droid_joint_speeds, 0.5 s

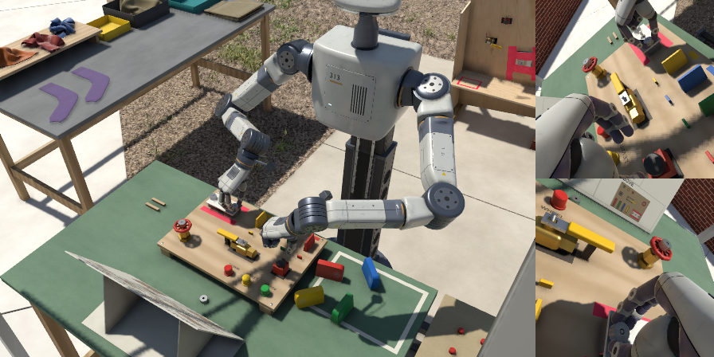R joints 12 44 -37 131 9 -92 66, 435 -223 925, 0 0 -100, 96 -29 0, 16, tips 14 31 124, 24 61 126, 6 63 126, -10 43 56, -22 42 51. L joints 64 29 -69 85 92 -67 -43, 551 30 992, 0 -1 -100, 0 100 -1, 41, tips 15 -19 124, 24 -75 126, 7 -74 125, -10 -40 66, -22 -39 60. Torso joints 789. Base. Camera 1294 532 2013, -61 -44 -65, -57 82 -3

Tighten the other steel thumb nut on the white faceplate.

[0.09, 0.57, -0.03, -0.12, 0.95, 1.12, -1.18, 0.75, 0.000, -0.004, -0.001, 0.000, 0.010, 0.000, 0.000, 0.004, -0.001, 0.000, -0.002, 0.007, 0.001, -0.003, 0.005, 0.00, 0.00, 0.00, -0.01, 0.00, 0.00, -0.01, 0.58, 0.000, 0.000, 0.000, 0.000, 0.000, 0.000, 0.000, 0.000, 0.000, 0.000, 0.000, 0.000, 0.000, 0.000, 0.000, 0.000, 0.000, 0.000, 0.000]
